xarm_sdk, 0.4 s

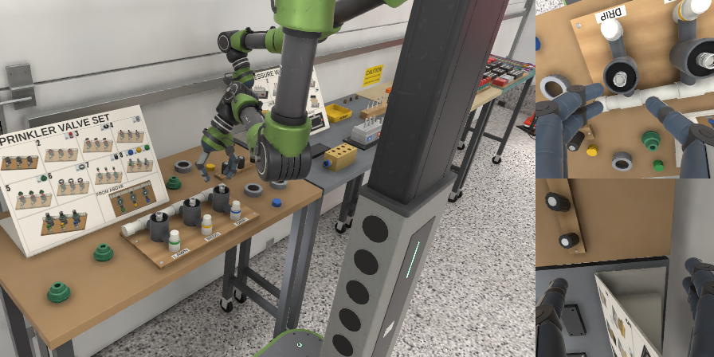R 643 -224 171, 0 0 -100, 100 0 0, 126, tips 0 -75 146, 12 74 147, -12 74 147. L 397 106 122, -3 -5 -100, 32 95 -6, 47, tips 0 32 145, 12 -31 146, -12 -32 147. Camera -433 893 792, 55 -67 -50, -73 -67 11
right.set_servo_cartesian([642.9, -224.1, 171.2, -179.9, 0.0, 90.0])
right.set_gripper_position(850)
right.move_thumb(0.0, -74.8, 145.6)
right.move_index(11.5, 73.6, 146.7)
right.move_middle(-11.5, 73.6, 146.7)
left.set_servo_cartesian([397.5, 106.2, 122.3, -176.7, -0.6, 161.2])
left.set_gripper_position(313)
left.move_thumb(0.0, 32.3, 145.4)
left.move_index(11.5, -31.2, 146.3)
left.move_middle(-11.5, -31.5, 146.6)

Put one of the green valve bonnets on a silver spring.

right.set_servo_cartesian([643.0, -224.0, 171.1, -179.9, 0.0, 90.0])
left.set_servo_cartesian([451.9, 109.1, 121.0, -177.4, 0.0, 145.3])
left.set_gripper_position(321)
left.move_thumb(0.0, 33.0, 144.8)
left.move_index(11.5, -31.8, 146.2)
left.move_middle(-11.5, -32.1, 146.5)
